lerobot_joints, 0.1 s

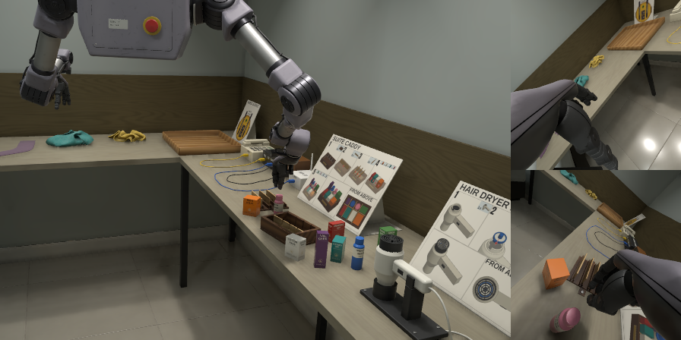R joints -38 42 101 49 -23 -16, 269 -449 124, 2 2 -100, 97 26 3, 9, tips 15 35 124, 22 59 125, 5 59 125, -11 40 66, -27 38 60. L joints 23 23 88 24 -73 -1, 592 425 327, 0 0 -100, -100 0 0, 96, tips 15 12 123, 26 -105 124, 5 -106 125, -16 -106 122, -40 -102 103. Torso joints 678. Base. Camera -1449 -273 668, 96 -5 -28, -4 -100 5
{"right_j1.pos": -37.7, "right_j2.pos": 41.9, "right_j3.pos": 101.0, "right_j4.pos": 49.3, "right_j5.pos": -23.0, "right_j6.pos": -15.9, "right_grip.pos": 10, "right_thumb_x.pos": 14.7, "right_thumb_y.pos": 34.6, "right_thumb_z.pos": 124.1, "right_index_x.pos": 21.5, "right_index_y.pos": 59.2, "right_index_z.pos": 125.5, "right_middle_x.pos": 5.0, "right_middle_y.pos": 58.9, "right_middle_z.pos": 125.2, "right_ring_x.pos": -11.3, "right_ring_y.pos": 39.9, "right_ring_z.pos": 65.9, "right_little_x.pos": -27.1, "right_little_y.pos": 37.7, "right_little_z.pos": 59.5, "left_j1.pos": 22.7, "left_j2.pos": 23.4, "left_j3.pos": 87.5, "left_j4.pos": 23.7, "left_j5.pos": -73.4, "left_j6.pos": -1.0, "left_grip.pos": 100, "left_thumb_x.pos": 15.0, "left_thumb_y.pos": 12.0, "left_thumb_z.pos": 123.1, "left_index_x.pos": 25.9, "left_index_y.pos": -105.4, "left_index_z.pos": 124.4, "left_middle_x.pos": 5.0, "left_middle_y.pos": -106.2, "left_middle_z.pos": 125.3, "left_ring_x.pos": -16.1, "left_ring_y.pos": -106.3, "left_ring_z.pos": 121.7, "left_little_x.pos": -39.7, "left_little_y.pos": -102.0, "left_little_z.pos": 103.2, "t1.pos": 677.8, "forward.pos": 0.0, "left.pos": 0.0, "turn_left.pos": 0.0}

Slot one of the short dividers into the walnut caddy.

{"right_j1.pos": -33.9, "right_j2.pos": 33.8, "right_j3.pos": 99.8, "right_j4.pos": 23.8, "right_j5.pos": -26.1, "right_j6.pos": 10.2, "right_grip.pos": 10, "right_thumb_x.pos": 14.7, "right_thumb_y.pos": 35.4, "right_thumb_z.pos": 124.0, "right_index_x.pos": 21.6, "right_index_y.pos": 58.8, "right_index_z.pos": 125.5, "right_middle_x.pos": 5.0, "right_middle_y.pos": 59.5, "right_middle_z.pos": 125.3, "right_ring_x.pos": -11.5, "right_ring_y.pos": 40.1, "right_ring_z.pos": 65.4, "right_little_x.pos": -27.4, "right_little_y.pos": 37.8, "right_little_z.pos": 59.1, "left_j1.pos": 22.8, "left_j2.pos": 23.4, "left_j3.pos": 87.5, "left_j4.pos": 23.7, "left_j5.pos": -73.4, "left_j6.pos": -1.0, "left_grip.pos": 100, "left_thumb_x.pos": 15.0, "left_thumb_y.pos": 12.0, "left_thumb_z.pos": 123.1, "left_index_x.pos": 25.9, "left_index_y.pos": -105.4, "left_index_z.pos": 124.4, "left_middle_x.pos": 5.0, "left_middle_y.pos": -106.2, "left_middle_z.pos": 125.3, "left_ring_x.pos": -16.1, "left_ring_y.pos": -106.3, "left_ring_z.pos": 121.7, "left_little_x.pos": -39.7, "left_little_y.pos": -102.0, "left_little_z.pos": 103.2, "t1.pos": 677.8, "forward.pos": -0.1, "left.pos": 0.0, "turn_left.pos": 0.0}
